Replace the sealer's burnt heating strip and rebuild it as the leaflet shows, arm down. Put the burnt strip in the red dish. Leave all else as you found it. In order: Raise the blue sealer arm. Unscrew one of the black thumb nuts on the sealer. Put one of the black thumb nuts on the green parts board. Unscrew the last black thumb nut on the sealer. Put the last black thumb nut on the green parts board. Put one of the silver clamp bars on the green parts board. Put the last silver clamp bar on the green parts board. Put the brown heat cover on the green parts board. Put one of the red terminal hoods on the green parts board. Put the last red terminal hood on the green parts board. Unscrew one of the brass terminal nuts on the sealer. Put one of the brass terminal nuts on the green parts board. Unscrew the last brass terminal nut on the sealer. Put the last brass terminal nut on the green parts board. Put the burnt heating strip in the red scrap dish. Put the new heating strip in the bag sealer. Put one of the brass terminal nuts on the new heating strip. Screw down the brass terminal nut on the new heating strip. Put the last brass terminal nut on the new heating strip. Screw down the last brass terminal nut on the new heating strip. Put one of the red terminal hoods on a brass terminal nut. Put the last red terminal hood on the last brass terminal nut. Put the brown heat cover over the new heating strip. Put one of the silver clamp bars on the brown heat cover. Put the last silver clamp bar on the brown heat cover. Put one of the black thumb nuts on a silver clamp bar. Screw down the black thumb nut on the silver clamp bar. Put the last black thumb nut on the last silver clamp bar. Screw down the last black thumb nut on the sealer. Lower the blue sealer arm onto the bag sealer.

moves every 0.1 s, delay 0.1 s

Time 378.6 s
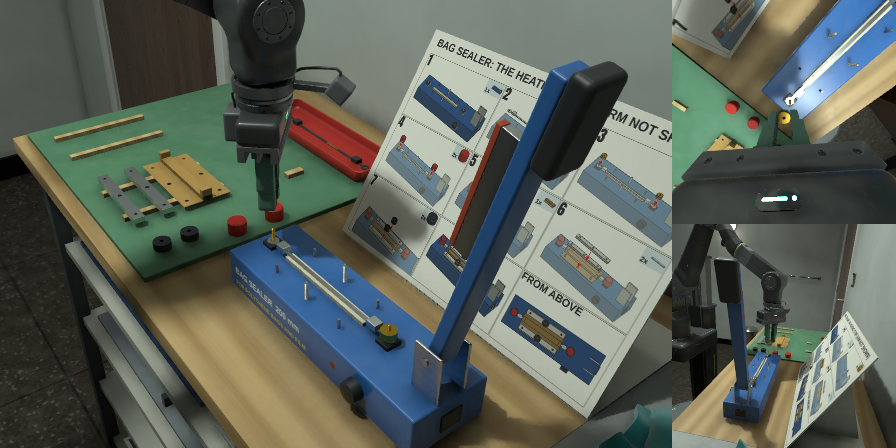C534 R481618431499600501498501400017e411503411

R501502494500488499500
R500502497500490499500
R499502499500492500500
R499504500500495500500
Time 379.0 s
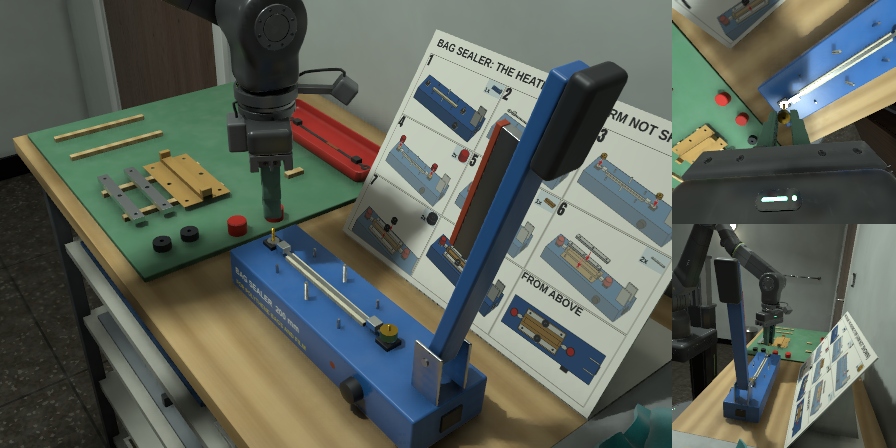C534 R482619429500600501516501401017e411503410

R499505500500497500500
R499506499500498500500
R499506499
R500504499
